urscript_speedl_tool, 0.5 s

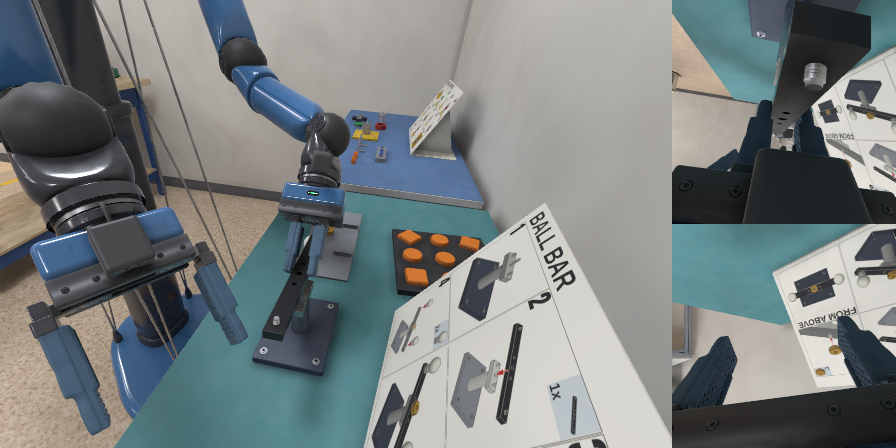R -115 235 150, 53 66 -53, 70 2 71, 94. L -33 299 355, -13 66 -74, 98 0 -17, 24. Base. Camera 435, 3 53 85, 100 -6 0

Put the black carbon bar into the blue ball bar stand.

speedl(in_tool([0.000, 0.000, 0.000, 0.00, 0.00, 0.00]), a=5) # right
rq_move(0) # right
speedl(in_tool([0.006, -0.002, 0.004, 0.01, 0.16, 0.01]), a=5) # left
rq_move(255) # left
set_base([0.000, 0.000, 0.000])
